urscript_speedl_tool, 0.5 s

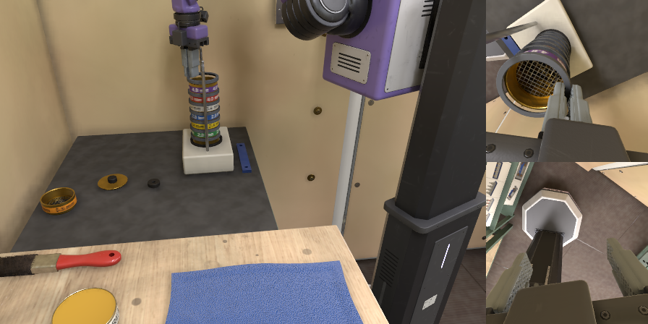R 312 213 1107, 0 100 0, 66 0 75, 94. L -143 299 1033, 0 100 0, -84 0 54, 8. Base. Camera 1339, 0 49 87, 100 1 0

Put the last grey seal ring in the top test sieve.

speedl(in_tool([0.000, 0.000, 0.000, 0.00, 0.00, 0.00]), a=5) # right
rq_move(0) # right
speedl(in_tool([0.000, 0.001, 0.014, 0.00, 0.00, 0.00]), a=5) # left
rq_move(239) # left
set_base([0.000, 0.000, 0.000])
